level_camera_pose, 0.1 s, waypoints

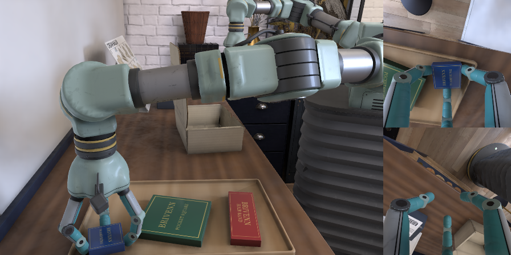R 172 214 1288, 0 100 0, 18 0 -98, 59, tips 0 -37 146, 33 19 147, -32 19 146. L -139 346 437, 0 100 0, -70 0 -71, 54, tips 0 37 146, 31 -21 146, -26 -15 145. Base. Camera 370, 0 34 94, 100 -1 0
R543554572500600500518500402059t500500500i500500500m500500500 L465586359500600500430500429054t500500500i500500500m500500500 B500500500

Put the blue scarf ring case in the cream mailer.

R543554572500600500518500402060 L465580359500600500429500429039t500490498i490509497m505503498
